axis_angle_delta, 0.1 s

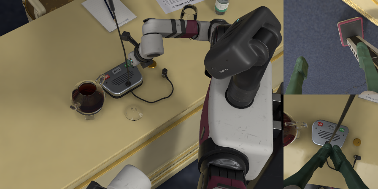R 349 -374 206, 33 -33 -88, -71 -70 0, 0. L 271 287 474, 0 0 -100, 0 -100 0, 100. Camera 242 641 1553, 3 -55 -84, -99 -14 5

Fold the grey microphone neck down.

right position: 0.4 -0.5 -0.3
left position: 0.0 0.0 0.0
